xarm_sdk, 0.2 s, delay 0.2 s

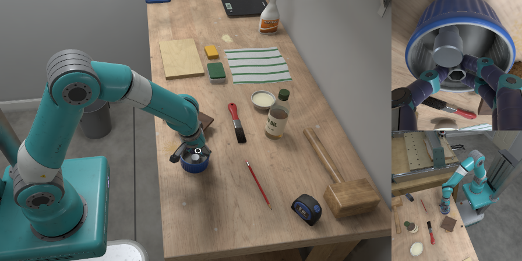R 451 137 43, 20 23 -95, -74 67 0, 10, tips 0 -15 122, 10 11 123, -10 9 123. Camera 360 -470 813, 9 66 -74, 99 -13 0
arm.set_servo_cartesian([450.9, 136.8, 43.1, 179.9, 17.7, -132.3])
arm.set_gripper_position(81)
arm.move_thumb(0.0, -14.7, 121.8)
arm.move_index(9.7, 10.7, 123.2)
arm.move_middle(-9.7, 8.9, 122.7)

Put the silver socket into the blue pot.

arm.set_servo_cartesian([450.7, 137.0, 38.7, 179.9, 17.8, -132.3])
arm.set_gripper_position(0)
arm.move_thumb(0.0, -11.7, 120.8)
arm.move_index(9.7, 7.7, 122.2)
arm.move_middle(-9.7, 7.9, 122.7)
